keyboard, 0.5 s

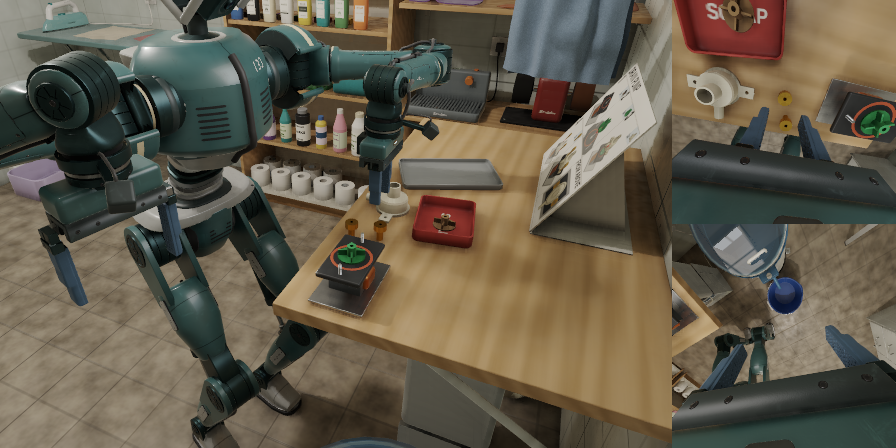R -244 345 446, 0 100 0, -65 0 -76, 110. L 83 452 816, 0 100 -1, -41 -1 -91, 42. Base. Camera 560, 0 54 84, 100 0 0

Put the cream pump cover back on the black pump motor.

L> d37 f14 w95
